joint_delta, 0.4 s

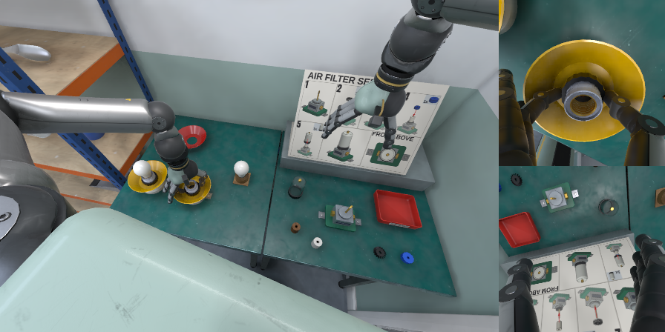R joints 117 19 -107 89 -82 25 68, 557 -89 1113, 0 0 -100, 0 100 0, 126, tips 0 -75 145, 23 74 147, 0 74 147, -23 74 147. L joints 78 72 -103 122 -70 -16 -87, 373 354 851, 0 0 -100, 72 -70 0, 51, tips 0 37 145, 23 -89 140, 0 -32 146, -23 -81 144. Torso joints 781. Base. Camera 122 29 1496, 53 21 -82, 37 -93 0

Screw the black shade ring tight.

R500501501502500500501500i500500500m500500500r500500500 L502501502506496501489485t500495500i500499500m500506499r500500500 B500500500
